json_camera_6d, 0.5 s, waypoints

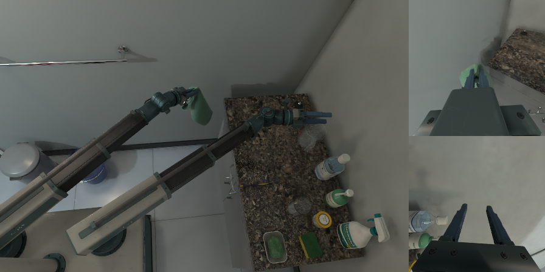R 496 -72 1055, 100 3 -8, -6 -40 -91, 46. L -49 -216 1249, 55 -32 77, 72 64 -25, 9. Camera 2075, 7 -44 -90
{"right": {"position": [0.496, -0.072, 1.055], "rotation": [0.058, -0.915, 0.400, -0.061, -0.403, -0.913], "gripper": 0.046}, "left": {"position": [-0.049, -0.216, 1.249], "rotation": [0.414, -0.696, -0.587, 0.724, 0.643, -0.251], "gripper": 0.009}}

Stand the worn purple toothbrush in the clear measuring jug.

{"right": {"position": [0.493, -0.024, 1.055], "rotation": [0.166, -0.943, 0.288, 0.009, -0.291, -0.957], "gripper": 0.049}, "left": {"position": [-0.049, -0.216, 1.249], "rotation": [0.413, -0.698, -0.585, 0.727, 0.640, -0.250], "gripper": 0.004}}
